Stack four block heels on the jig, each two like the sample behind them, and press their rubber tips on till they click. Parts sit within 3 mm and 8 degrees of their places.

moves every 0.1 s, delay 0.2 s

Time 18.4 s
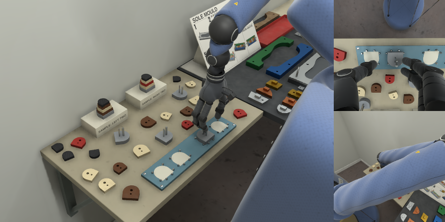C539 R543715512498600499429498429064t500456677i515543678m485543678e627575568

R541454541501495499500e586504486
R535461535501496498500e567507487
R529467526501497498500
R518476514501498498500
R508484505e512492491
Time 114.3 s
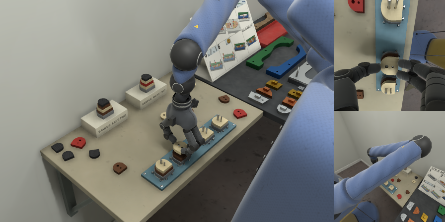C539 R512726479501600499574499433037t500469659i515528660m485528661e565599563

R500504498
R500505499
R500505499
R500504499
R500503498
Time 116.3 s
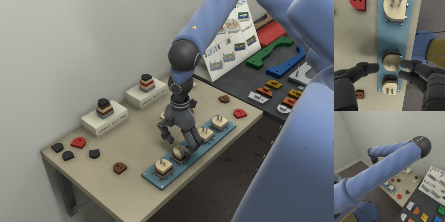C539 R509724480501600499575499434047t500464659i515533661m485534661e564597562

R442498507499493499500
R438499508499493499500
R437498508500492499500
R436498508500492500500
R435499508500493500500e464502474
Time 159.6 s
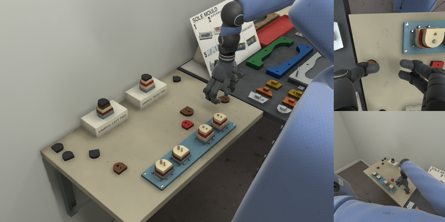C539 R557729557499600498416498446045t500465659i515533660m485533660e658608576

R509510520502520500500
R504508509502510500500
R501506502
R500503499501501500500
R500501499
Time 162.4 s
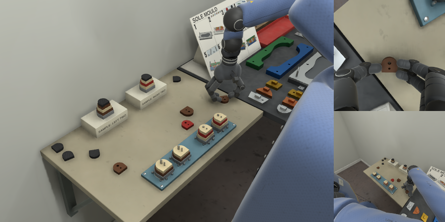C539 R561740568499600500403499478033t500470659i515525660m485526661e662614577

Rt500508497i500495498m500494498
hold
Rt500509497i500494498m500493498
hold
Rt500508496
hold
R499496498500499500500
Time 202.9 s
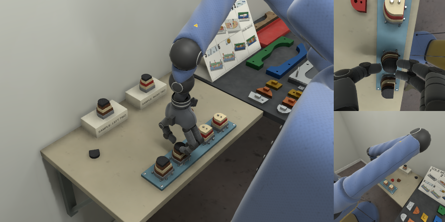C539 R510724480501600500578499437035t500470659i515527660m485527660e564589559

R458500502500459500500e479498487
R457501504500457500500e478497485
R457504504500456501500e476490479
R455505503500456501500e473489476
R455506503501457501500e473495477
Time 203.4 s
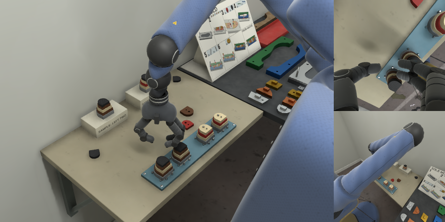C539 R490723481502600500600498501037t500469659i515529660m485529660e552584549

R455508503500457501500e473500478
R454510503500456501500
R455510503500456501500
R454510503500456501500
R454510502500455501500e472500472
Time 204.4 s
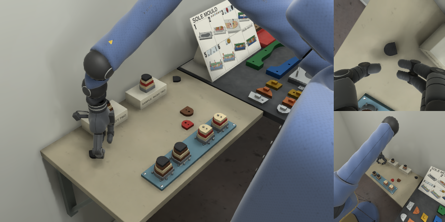C539 R442734484501600501494499600037t500469659i515529660m485529660e523583520

R496503500500494501500
R499502499
hold
hold
hold
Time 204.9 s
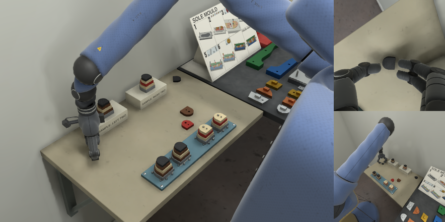C539 R437737485500600501476499597037t500469659i515529660m485529660e520584517

R500503498
R500506498
R500508498500499500500
R500507498
R501505498
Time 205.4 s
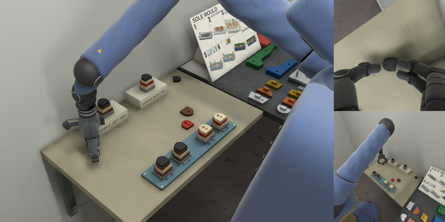C539 R437739485500600501475499597037t500469659i515529660m485529660e519586517

hold
R500499499
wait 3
Rt500507500i500495500m500495500
hold
Ri500495500m500495500
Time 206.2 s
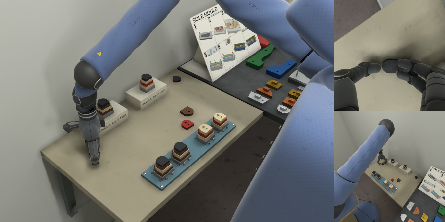C539 R437741485500600501475499597035t500470659i515528660m485528660e519587517

Rt500499500i500499500m500495500
Rt500500498i500498499m500498499
Rt500503497i500496498m500496498
Rt500507496i500495497m500496497
Ri500495498
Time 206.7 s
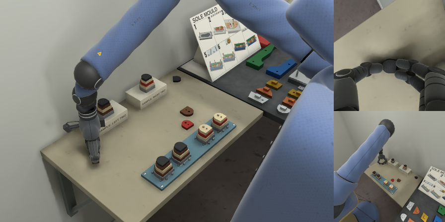C539 R437741485500600501475499597029t500473658i515525660m485524660e519587517

Rt500508497i500494498m500494498
hold
R501497499
R502493499500501500500
R508485501500506500500
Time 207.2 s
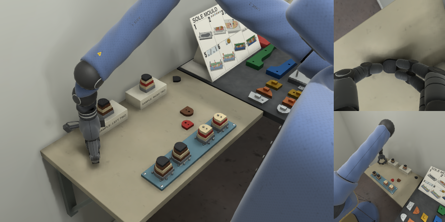C539 R437740485500600501475499597028t500474659i515525660m485524660e519587517

R518475504500513500500
R533470507500523500500
R548469509500534500500
R558473511500541500500e545487539
R562478510500545499500
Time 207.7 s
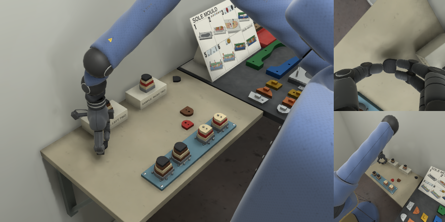C539 R450728488499600501508499600028t500474659i515525660m485524660e532579528

R561483509500546499500
R562490510500547499500
R562495511499547499500e546505535
R561500510499547499500e545507532
R562502511500548498500e545510531
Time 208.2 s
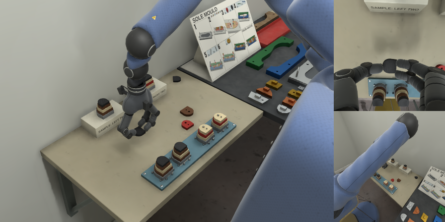C539 R482721494499600501580500560028t500474659i515525660m485524660e558577549

R565503511500548498500e550511531
R568502512499548499500e556509528
R568500512499548499500
R563499511500545498500
R552500507500538498500e546507515
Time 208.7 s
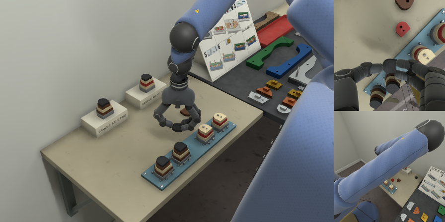C539 R517722502499600500597501475028t500474659i515525660m485524660e587581565

R539501504500529499500e536505510
R523501502500518499500
R511502501500508499500
hold
R501501499500500499500
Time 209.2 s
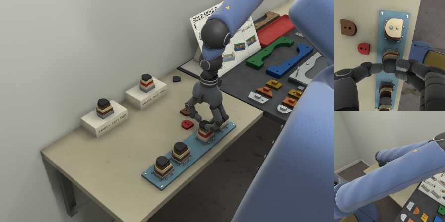C539 R535723505500600499576500435028t500474659i515525660m485524660e603583570

R500500498500500499500
hold
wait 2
R500499499
R500500499
R500501499
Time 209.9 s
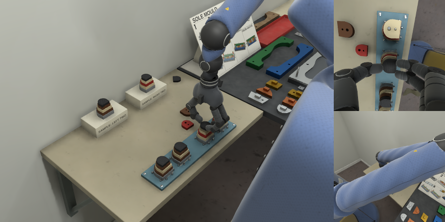C539 R535723505501600499576499435028t500474659i515525660m485524660e602584570

R500501500
R500502500
R500502499
R500503499
R500503499
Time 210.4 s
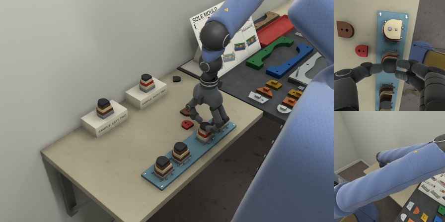C539 R535725505501600499576499435028t500474659i515525660m485524660e602585570

R500503498
R500503498
R499503498
hold
Rt500507498m500493497
hold
Rt500506498m500494497
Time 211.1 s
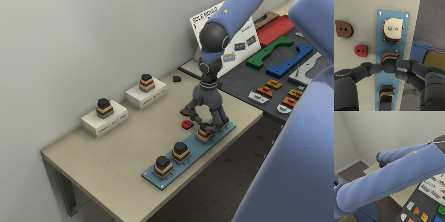C539 R535725505501600499576499435028t500473659i515525660m485524660e601586571

R500501498t500503499i500497499m500497499
R500500499t500500499i500501500m500500501
R500499499500501500500t500498499i500502500m500502500
R500497500t500497500i500504500m500504500
R498493506501502500500t500495500i500505500m500505500
R496489515501505500500t500495500i500505500m500505500
R492490531500510500500t500497500e525499503
R487494547500514500500m500502500e530503506
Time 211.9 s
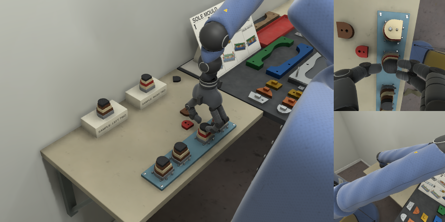C539 R535724507501600500574499433036t500470658i515529660m485529660e604585571

R485499559500517500500e528509507
R484501564500519500500e527524512
R485503566501520500500e525531514
R487505568502520500500e517525510
R486508567502520500500e508517506
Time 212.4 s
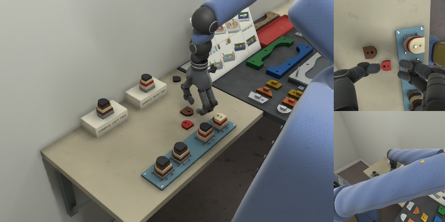C539 R527723536501600498552498414041t500467658i515531660m485531660e618592575

R485511564501519500500e500515505
R485513564502520500500e496516505
R486512564502520501500e493515504
R486513564502520501500e489517504
R485513564502519501500e484517504
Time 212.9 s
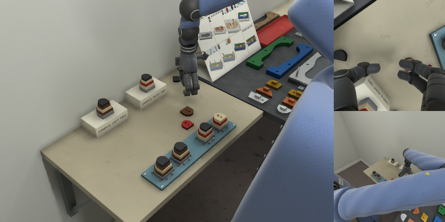C539 R519729572501600498517498402041t500467658i515531660m485531660e618600578

R486512556502517500500
R488509545502514500500
R491506529502510501500
R495504516502506501500
R498503506
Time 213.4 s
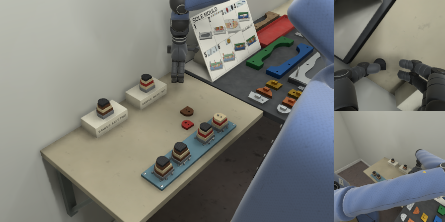C539 R513735602501600498487498401041t500467658i515531660m485531660e610607579

R499501501
R499500499
hold
hold
R499501498
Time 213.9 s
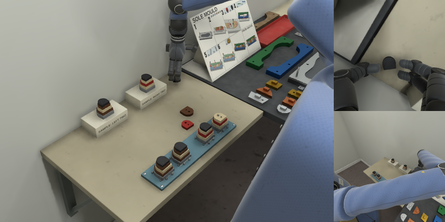C539 R512737605500600499483499401041t500467658i515531660m485531660e610608579

R499504497
R499507497
R499507498
R500504498
R500500499
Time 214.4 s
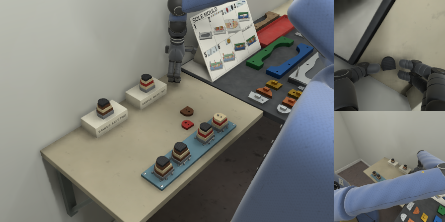C539 R511740604500600499484499401041t500467658i515531660m485531660e609610580

hold
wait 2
Rt500506500i500495500m500495500
hold
Rm500495500
Rt500498500i500495500m500495500
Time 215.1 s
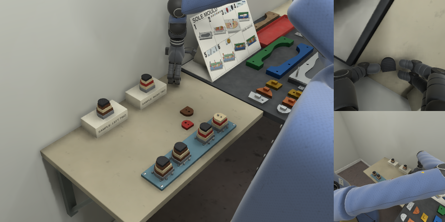C539 R511741604500600499484499401036t500470658i515529660m485529660e609610580

Ri500495500m500495500
Rm500501500
Ri500495500
Ri500495500m500503500
Ri500499500
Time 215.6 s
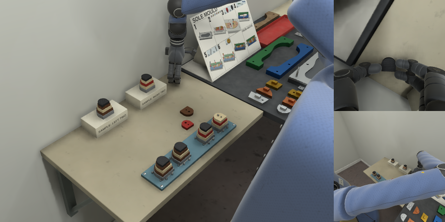C539 R511741604500600499484499401031t500470658i515523660m485524660e609610580

Rt500505499i500499499m500497499
Rt500508498i500497498m500494498
Rt500510497i500495497m500493498
R500496498t500508497i500493497
R502489494500497500500t500509497i500492497
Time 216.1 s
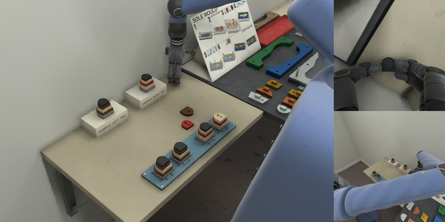C539 R511741604500600499484499401029t500471659i515523660m485523659e609610580

R506480488500491500500m500495498e507488498
R511472477500481500500e512479496
R516467464500470500500e518475495
R521469452500460499500e527486498
R524474444500454499500e528492499
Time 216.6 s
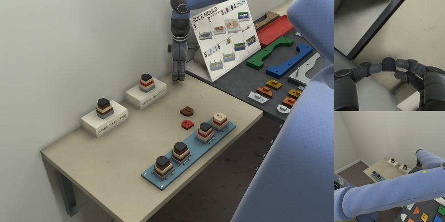C539 R515730595499600500511500401029t500472659i515523661m485523660e616601578

R527482441499450499500e525489497
R527489443499450499500
R528495443499449499500
R528497442499449499500e517493497
R528498441499449499500e512491496
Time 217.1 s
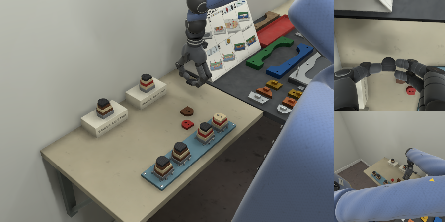C539 R530722566500600501584501446029t500472659i515523661m485523660e630595576

R527498442499450499500e508492496
R527499442499450498500e506494498
R526500446499451499500e504496498
R524501450499455499500
R521501456499462499500
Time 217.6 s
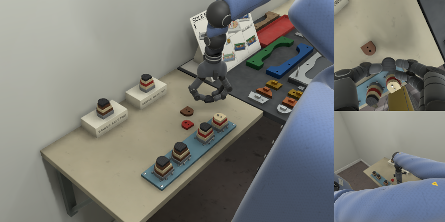C539 R545722537500600502593499536029t500472659i515523661m485523660e634590574

R515501467499473499500
R509502480499485499500
R503502490499493500500
R501501494e502502500
R500500496
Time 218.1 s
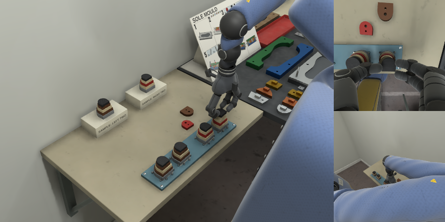C539 R552723522500600502569499572029t500472659i515523661m485523660e632590574

hold
hold
hold
R500499498
R499500498500501499500
R499501498
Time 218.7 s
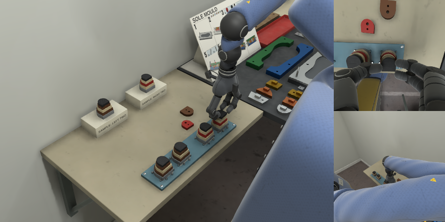C539 R552723521500600501569499572029t500472659i515523661m485523660e631589574

R499501498
R500501498
R500502498e505511504
R500504498e507519507
R500506498e506519507
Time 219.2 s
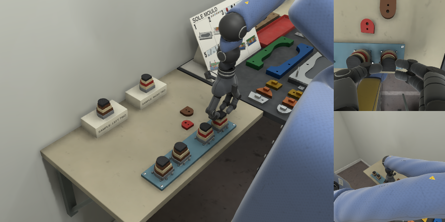C539 R552724521501600501570499572029t500472659i515523661m485524660e630590575

R500506498e503514505
R500499499e503501500
R500499498500500500500
R500499498
hold
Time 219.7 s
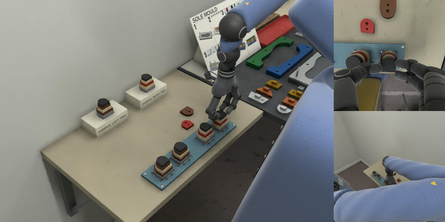C539 R552724521501600501570499572029t500472659i515523661m485524659e631593576

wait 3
R500497498
R500496499
R499497500500499500500
R498499500500498500500
R499501499
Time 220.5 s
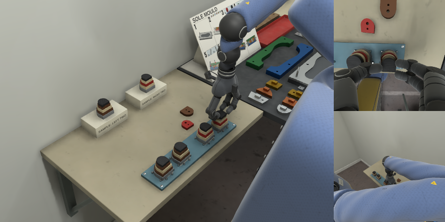C539 R552724521501600501569499572029t500472659i515523661m485524659e632593576

R500502499
R500502499
R500502498
R500503498
R500503499
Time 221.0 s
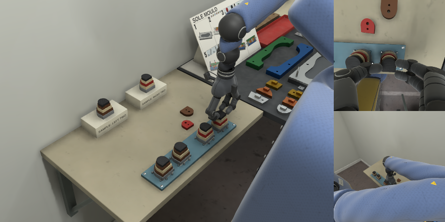C539 R551725521501600501568499573029t500472659i515523661m485524659e631594576

R500503499
R500503499
R500499499
hold
hold
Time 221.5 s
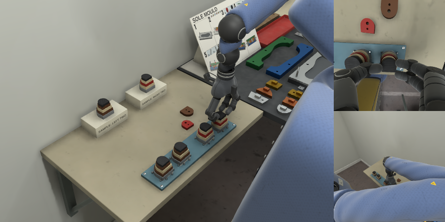C539 R551726521501600500568499573029t500472659i515523661m485524660e631594576

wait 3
R500498499t500504498i500496498m500497499
R500497499t500500499i500499500m500499500
R500496499t500498500i500502500m500502500
R499492500t500497500i500503500m500503500
R498480501t500495500i500507500m500506500
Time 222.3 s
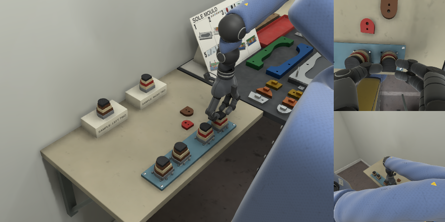C539 R551725522501600501568499573029t500472658i515523661m485524660e631594576

R497467501t500491504i500514505m500513506
R498458500t500488513i500516514m500518517e517478490
R499454500t500486516m500514515e519475488
R500456500e518478489
R499461500t500495505i500504503m500502502e516483491
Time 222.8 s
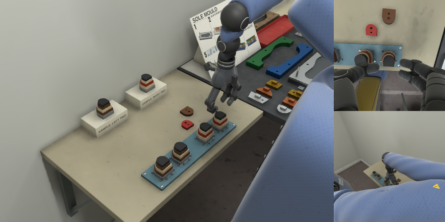C539 R551710523500600501568499573058t500460667i515540671m485541672e638584572

R499470499t500496502i500503502m500501501e511488493
R499479499t500500499e508492495
R500488498
R500494498
hold
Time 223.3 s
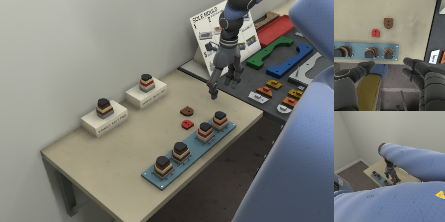C539 R550694523500600501568499573071t500452676i515546677m485546677e643577568

R500499498
hold
hold
hold
hold
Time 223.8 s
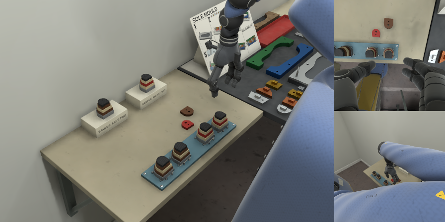C539 R551694523501600501568499573070t500453675i515546677m485546677e643577568

hold
hold
hold
hold
hold
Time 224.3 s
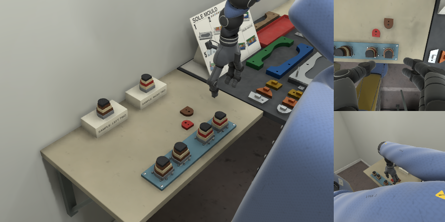C539 R551694523501600501568499573070t500453675i515546677m485546677e643577568

done
